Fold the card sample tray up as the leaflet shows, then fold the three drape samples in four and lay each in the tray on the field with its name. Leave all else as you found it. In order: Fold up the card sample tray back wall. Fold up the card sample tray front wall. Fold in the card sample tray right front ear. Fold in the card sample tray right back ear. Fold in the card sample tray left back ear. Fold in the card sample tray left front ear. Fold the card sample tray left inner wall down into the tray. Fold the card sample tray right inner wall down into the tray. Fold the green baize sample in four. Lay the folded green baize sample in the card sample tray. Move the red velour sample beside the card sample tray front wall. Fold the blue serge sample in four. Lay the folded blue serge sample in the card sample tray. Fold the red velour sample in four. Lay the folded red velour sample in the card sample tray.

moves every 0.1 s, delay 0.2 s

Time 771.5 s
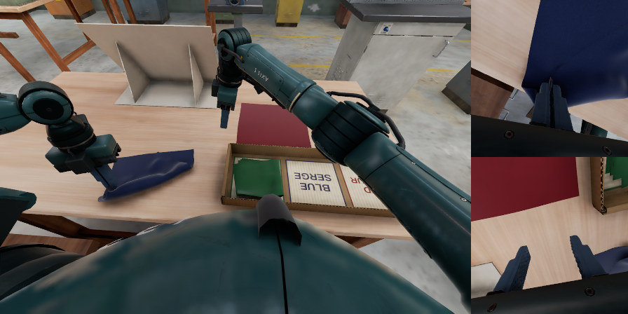C552 R491600356486599501490500400056e545556297 L422605300505599484597499525002e368540255 E510552

L496508493
L498503497
hold
hold
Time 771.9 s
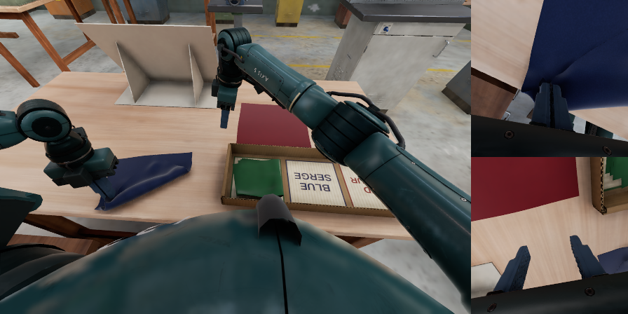C552 R491600356486599501490500400056e545556297 L420609295505599484597499525002e368538251 E510552

hold
R500500500500500500489 L500499501500500500540
L500499501500500500540
L500499501500500500538
L500497501
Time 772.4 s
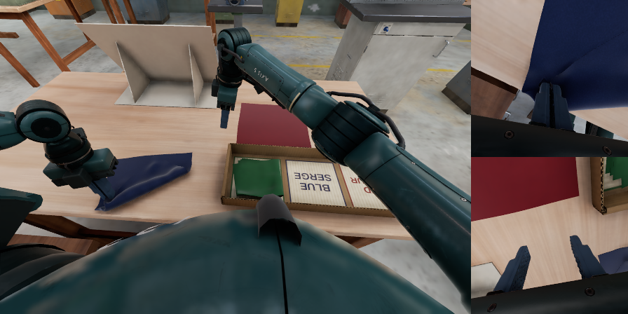C552 R491600356486599501490500400055e545556297 L420609295505599484597499525007e368538251 E510552

L499490502
L499482502
L499478502
R499500499 L499478503500498500500
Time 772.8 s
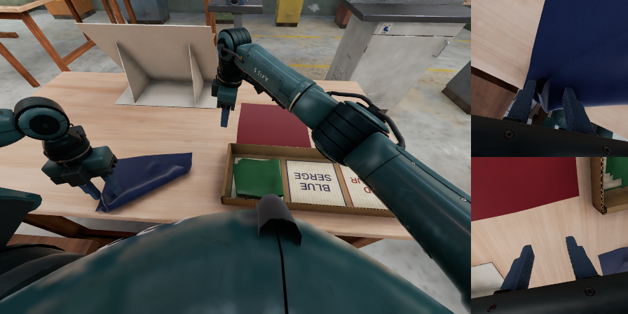C552 R491600356486599501490500400045e545556297 L419607296505599484597499525043e368538251 E510552

R495501495500499500500 L498486505500491501500
R491501490500498501500 L497496507501484502500e499504500
R488502488500498501500 L496501508501481502500
R488502487500498502500 L496500509501480502500
